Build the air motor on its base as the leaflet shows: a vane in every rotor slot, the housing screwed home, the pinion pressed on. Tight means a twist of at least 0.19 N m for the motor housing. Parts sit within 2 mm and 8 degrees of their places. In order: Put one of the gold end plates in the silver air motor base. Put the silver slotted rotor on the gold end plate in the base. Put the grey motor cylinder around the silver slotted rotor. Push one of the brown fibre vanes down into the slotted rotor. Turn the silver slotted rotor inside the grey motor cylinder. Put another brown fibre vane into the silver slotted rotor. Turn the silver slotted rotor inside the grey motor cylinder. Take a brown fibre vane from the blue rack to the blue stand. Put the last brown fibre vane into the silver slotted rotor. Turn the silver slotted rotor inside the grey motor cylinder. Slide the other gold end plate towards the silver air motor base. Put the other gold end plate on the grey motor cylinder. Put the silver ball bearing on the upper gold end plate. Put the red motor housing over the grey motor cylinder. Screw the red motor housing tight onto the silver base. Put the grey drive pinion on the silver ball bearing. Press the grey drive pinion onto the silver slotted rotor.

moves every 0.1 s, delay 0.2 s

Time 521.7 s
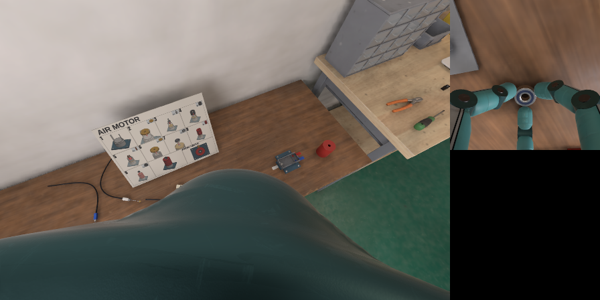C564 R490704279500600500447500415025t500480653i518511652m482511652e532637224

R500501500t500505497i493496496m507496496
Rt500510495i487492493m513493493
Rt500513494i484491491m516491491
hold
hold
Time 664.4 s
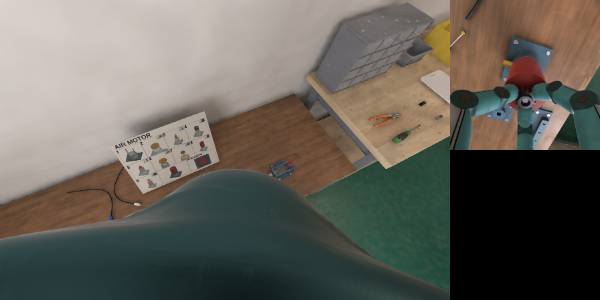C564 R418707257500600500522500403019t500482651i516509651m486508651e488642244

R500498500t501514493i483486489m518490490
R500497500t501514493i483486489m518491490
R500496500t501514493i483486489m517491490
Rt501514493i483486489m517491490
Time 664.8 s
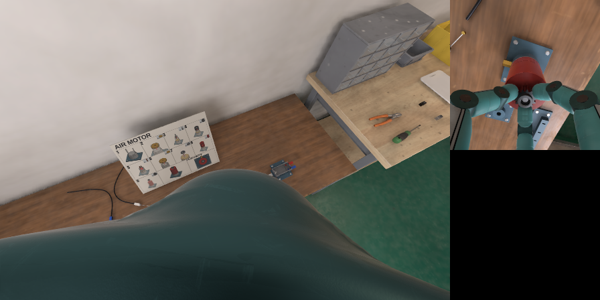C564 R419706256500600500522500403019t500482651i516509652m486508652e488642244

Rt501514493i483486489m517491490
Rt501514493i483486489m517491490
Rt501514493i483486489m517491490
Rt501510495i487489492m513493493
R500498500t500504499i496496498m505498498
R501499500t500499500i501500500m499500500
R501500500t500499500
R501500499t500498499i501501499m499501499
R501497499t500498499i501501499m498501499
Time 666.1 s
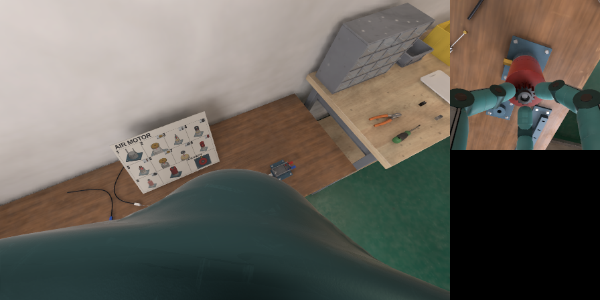C564 R419704256500600500522500403027t500478652i519511652m482510652e488642244

R500494500t500499500i501501500
Rt500499500
Rt500499500
hold
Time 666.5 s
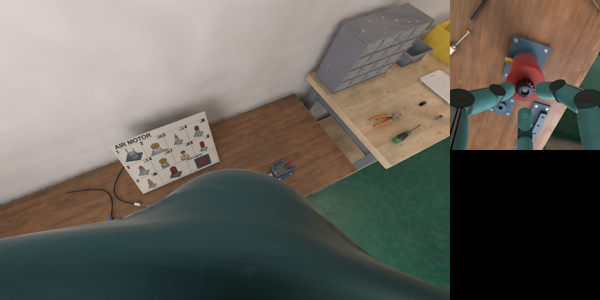C564 R419701256500600500522500403030t500477652i520512652m480512652e488642244

hold
R500500501t500505500i497498500m504498500
hold
R500500501t500505500m504497500
Rt500505500i497498500m505497500
Rt500505500i497498500
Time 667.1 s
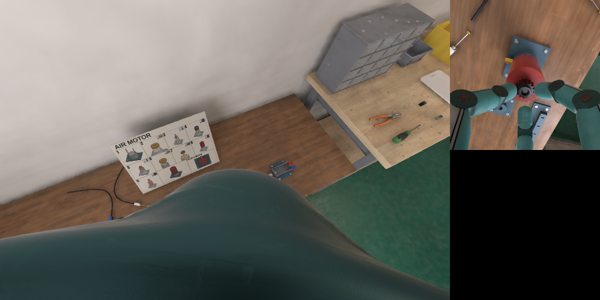C564 R419701257500600500522500403024t500480652i519511652m483510653e489643244

Rt500505500i497498501m505497500
R500502500t500505500i497498500m505497500
R500503500t500505500i496498500m505497500
R500503500t500505500i495497500m505497500
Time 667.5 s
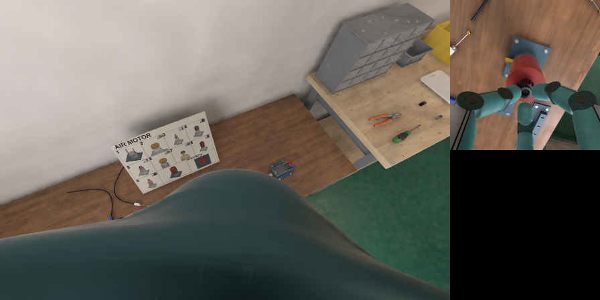C564 R419701257500600500522500403014t500486652i515509653m488507653e489643244

R500503500t500505500m505497500
R500504500t500505500i496497500m505497500
R500505500t500504500i495497500m500500499
R501507501i495497500
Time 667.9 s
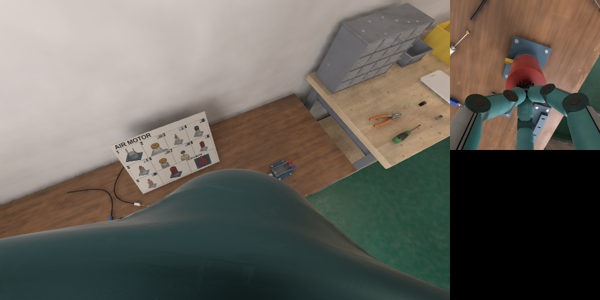C564 R418702257500600500522500403003t500492653i511506653m493504653e488642244

R501509501t500508496i491495495m510494494
R501510501t500520487i477486482m526485481
R501512501t500530477i465480466m537479466
Rt500533474i462478462m539477460
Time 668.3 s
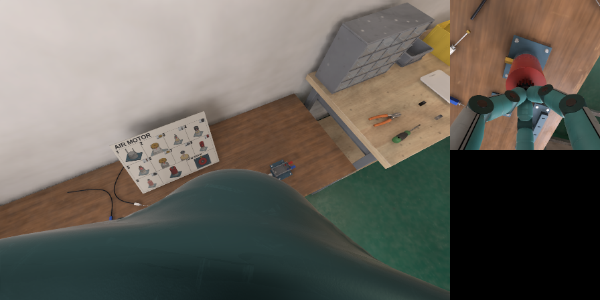C564 R417703257499600500522500403001t500493653i510506653m493504653e487642245

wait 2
R501513501
R501515501
R501516501
R501518501
R501519501
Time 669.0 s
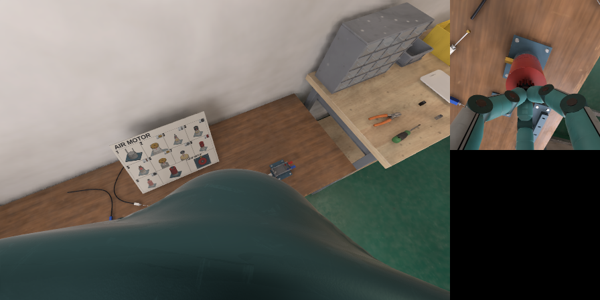C564 R417703257499600500522500403001t500493653i510506653m493504653e486642245

R501520501
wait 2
R501518501
R501515501
R501510501
R501506501
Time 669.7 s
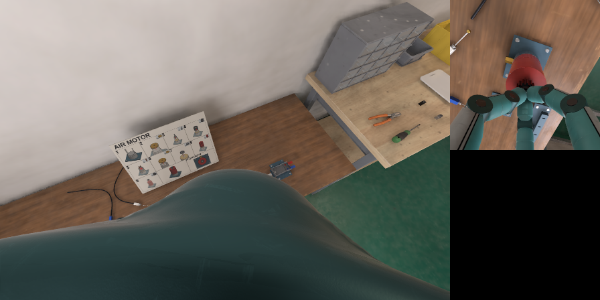C564 R416703257499600500522501403001t500493653i510506653m493504653e486642245

R501501501
R501497501
R501495501
R501494500
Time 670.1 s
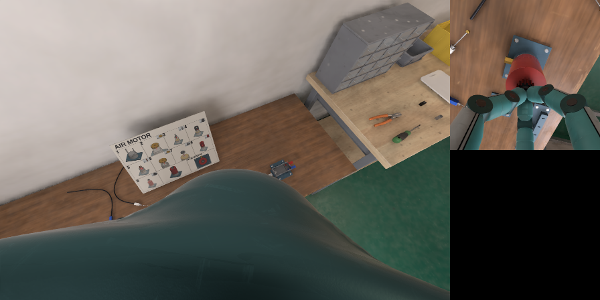C564 R418702257500600500522500402001t500493653i510506653m493504653e488642244

R500494500
R501497500t500530477i467481467m537479463
hold
hold
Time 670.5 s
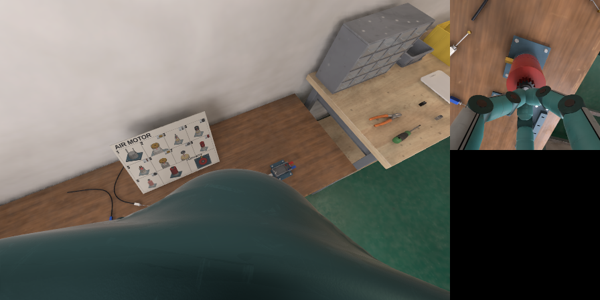C564 R419701257500600500522500402000t500495652i506503650m495503652e488642244

hold
hold
R500498500t500525481i471483473m532482469
R500495500t500502494i493496491m509495489
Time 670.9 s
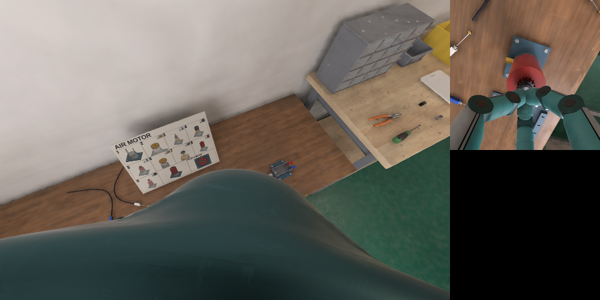C564 R419701257500600500522500403000t500495652i506503651m495503652e489642244

R500491500t500473500i521512501m479512500
R500490500t500467501i531518502m469518501
R500491500t500468503m469518504
R500492500t500483501
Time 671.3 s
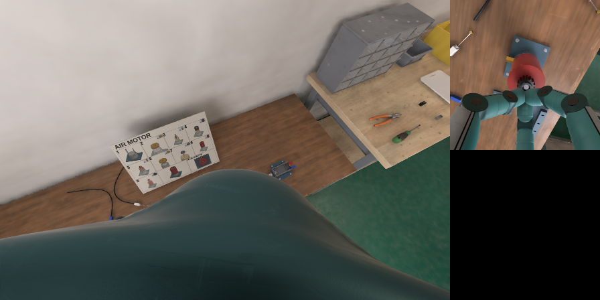C564 R418699257500600500522500403003t500489650i508505648m493504649e488642244

hold
hold
hold
hold
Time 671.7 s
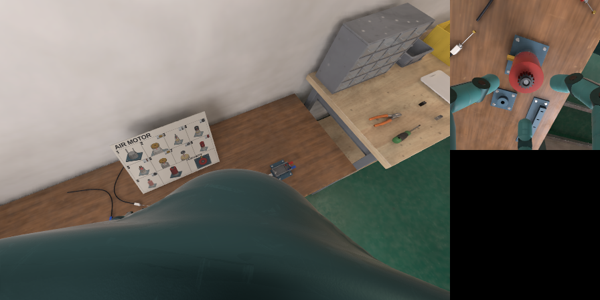C564 R418695257500600500522500402069t500457653i536521652m463521653e488642244

R500500500
Rt500503500i498499501m503498500
R500502500t500509500i493496501m508496500
R500505500t500512500i490494500m511494500
R501509500t500512500i489494500m511494500
R501512499t500506500i495497500m505497500
R501516499t500510497i488493496m512493496
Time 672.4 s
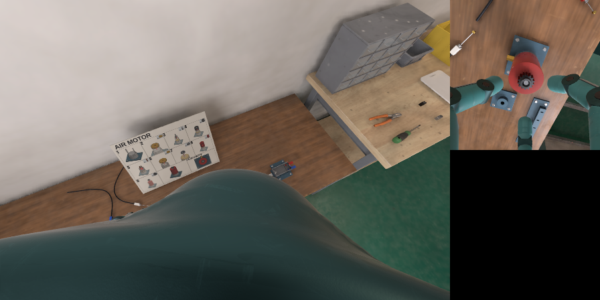C564 R418696257500600500522500403056t500465653i531518653m469518653e488642244

R500517499t500502500i498499500m502499500
R500516500t500504499i494497498m506497498
R500514500t500515494i482489491m518489491
R500510500t500501500i499499500m501499500
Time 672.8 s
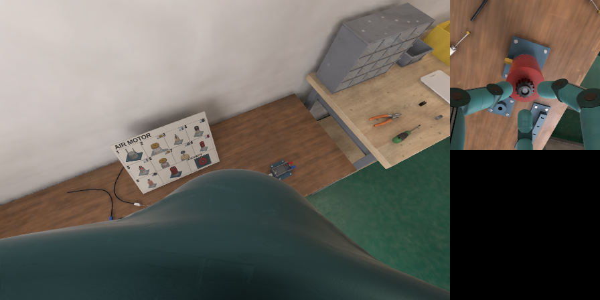C564 R419702256500600500522500403032t500475651i521512651m479512651e488642244

R500505500t500508497i489494495m511494495
R500504500t500491504i509505505m490506505
Rt500492504i511506506m489506506
Rt500490504i512507506m487507506
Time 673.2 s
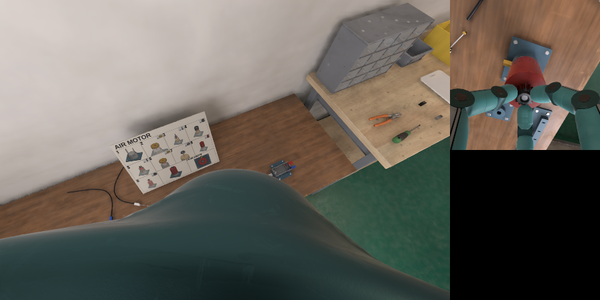C564 R418706257500600500522500403018t500481650i514508648m487508648e488642244

Rt500498501i506504503m496502502
Rt500501500i501500500
Rt500502499m501500500
Rt500507499i494497499m506497499
